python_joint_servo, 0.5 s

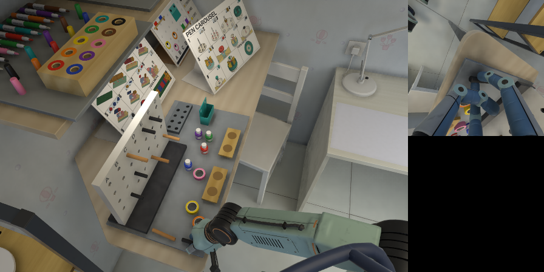R joints -4 -16 132 7 30 -15, 370 40 27, 38 9 -92, 90 21 39, 18, tips 0 28 99, 12 5 147, -10 4 147. Torso joints 117. Camera 155 264 938, 36 -51 -78, -84 -53 -4
arm.servo_j([-0.064, -0.282, 2.298, 0.114, 0.517, -0.256])
arm.gripper.move(0.018)
arm.move_thumb(0.000, 0.028, 0.099)
arm.move_index(0.012, 0.005, 0.147)
arm.move_middle(-0.010, 0.004, 0.147)
torso.move(0.117)

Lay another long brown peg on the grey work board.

arm.servo_j([-0.064, -0.283, 2.298, 0.112, 0.517, -0.254])
arm.gripper.move(0.036)
arm.move_thumb(0.000, 0.029, 0.102)
arm.move_index(0.024, 0.013, 0.147)
arm.move_middle(-0.023, 0.012, 0.147)
